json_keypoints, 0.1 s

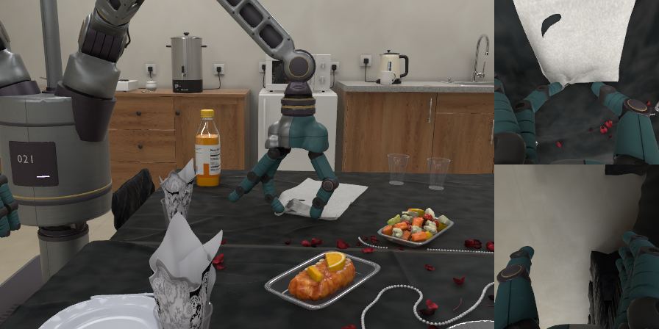R 741 125 48, 0 0 -100, 0 100 0, 202, tips 0 -119 232, 37 116 235, 0 116 235, -37 116 235. L 399 811 -9, 0 1 -100, 39 92 1, 70, tips 0 51 232, 37 -165 206, 0 -48 234, -37 -161 210. Camera 1581 775 364, -97 -7 -22, -8 100 0
{"right": {"points": [741.7, 125.7, 168.5, 741.5, 14.6, 48.7, 741.4, 236.3, 48.3], "thumb": [0.0, -119.0, 232.1], "index": [36.8, 116.4, 234.7], "middle": [0.0, 116.4, 234.7], "ring": [-36.8, 116.4, 234.7]}, "left": {"points": [399.0, 810.4, 110.9, 417.2, 852.9, -8.7, 381.7, 769.8, -9.5], "thumb": [0.0, 51.1, 231.8], "index": [36.8, -164.5, 206.4], "middle": [0.0, -47.6, 233.8], "ring": [-36.8, -160.6, 210.0]}}

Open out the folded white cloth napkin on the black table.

{"right": {"points": [741.8, 125.5, 168.3, 741.7, 14.6, 48.4, 741.6, 236.3, 48.3]}, "left": {"points": [418.2, 801.5, 108.7, 437.4, 845.6, -10.5, 401.2, 760.5, -12.0], "thumb": [0.0, 51.2, 231.7], "index": [36.9, -164.0, 206.9], "middle": [0.0, -48.7, 234.1], "ring": [-36.9, -165.5, 205.7]}}
